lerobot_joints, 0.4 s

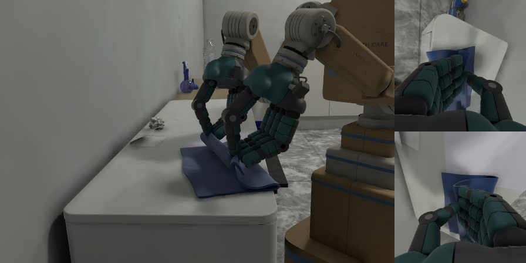R joints 58 0 86 -2 -113 -135, 695 -102 73, 35 -3 -94, -81 49 -32, 0, tips 0 -14 179, 43 7 183, 14 7 183, -14 7 183, -43 7 183. L joints 62 8 73 19 -93 169, 778 78 76, 44 -25 -86, 74 -43 51, 0, tips 0 15 179, 43 -5 183, 14 -5 183, -14 -5 183, -43 -5 183. Torso joints 280. Camera 1286 561 292, -61 -75 -25, -77 64 -4
{"right_j1.pos": 57.6, "right_j2.pos": -0.4, "right_j3.pos": 86.4, "right_j4.pos": -2.4, "right_j5.pos": -113.3, "right_j6.pos": -135.0, "right_grip.pos": 0, "right_thumb_x.pos": 0.0, "right_thumb_y.pos": -13.7, "right_thumb_z.pos": 179.5, "right_index_x.pos": 42.7, "right_index_y.pos": 6.6, "right_index_z.pos": 183.2, "right_middle_x.pos": 14.2, "right_middle_y.pos": 6.7, "right_middle_z.pos": 183.2, "right_ring_x.pos": -14.2, "right_ring_y.pos": 6.7, "right_ring_z.pos": 183.2, "right_little_x.pos": -42.7, "right_little_y.pos": 6.6, "right_little_z.pos": 183.2, "left_j1.pos": 61.9, "left_j2.pos": 7.9, "left_j3.pos": 72.5, "left_j4.pos": 19.5, "left_j5.pos": -92.9, "left_j6.pos": 169.4, "left_grip.pos": 0, "left_thumb_x.pos": 0.0, "left_thumb_y.pos": 15.0, "left_thumb_z.pos": 179.5, "left_index_x.pos": 42.7, "left_index_y.pos": -5.4, "left_index_z.pos": 183.1, "left_middle_x.pos": 14.2, "left_middle_y.pos": -5.4, "left_middle_z.pos": 183.1, "left_ring_x.pos": -14.2, "left_ring_y.pos": -5.5, "left_ring_z.pos": 183.2, "left_little_x.pos": -42.7, "left_little_y.pos": -5.3, "left_little_z.pos": 183.1, "t1.pos": 279.8}

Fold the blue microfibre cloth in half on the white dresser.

{"right_j1.pos": 58.2, "right_j2.pos": -0.2, "right_j3.pos": 84.1, "right_j4.pos": -2.5, "right_j5.pos": -112.6, "right_j6.pos": -135.2, "right_grip.pos": 0, "right_thumb_x.pos": 0.0, "right_thumb_y.pos": 11.1, "right_thumb_z.pos": 166.6, "right_index_x.pos": 42.7, "right_index_y.pos": -4.8, "right_index_z.pos": 178.0, "right_middle_x.pos": 14.2, "right_middle_y.pos": -4.8, "right_middle_z.pos": 178.0, "right_ring_x.pos": -14.2, "right_ring_y.pos": -4.8, "right_ring_z.pos": 178.1, "right_little_x.pos": -42.7, "right_little_y.pos": -4.8, "right_little_z.pos": 178.0, "left_j1.pos": 62.6, "left_j2.pos": 7.6, "left_j3.pos": 69.9, "left_j4.pos": 19.2, "left_j5.pos": -92.0, "left_j6.pos": 168.8, "left_grip.pos": 0, "left_thumb_x.pos": 0.0, "left_thumb_y.pos": -9.7, "left_thumb_z.pos": 167.3, "left_index_x.pos": 42.7, "left_index_y.pos": 5.1, "left_index_z.pos": 178.5, "left_middle_x.pos": 14.2, "left_middle_y.pos": 4.6, "left_middle_z.pos": 178.5, "left_ring_x.pos": -14.2, "left_ring_y.pos": 5.0, "left_ring_z.pos": 178.6, "left_little_x.pos": -42.7, "left_little_y.pos": 4.6, "left_little_z.pos": 178.5, "t1.pos": 279.8}
